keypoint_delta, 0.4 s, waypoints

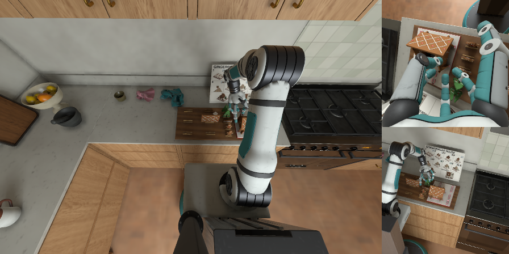R 320 665 516, 39 86 -34, -62 52 59, 31, tips 0 -22 147, 91 -30 143, 14 20 147, -15 20 146, -29 -9 147. Camera 850, 0 86 51, 100 0 0

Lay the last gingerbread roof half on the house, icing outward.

R441504502520499530506494488t500500500i500500500m500500500r500500500l500500500
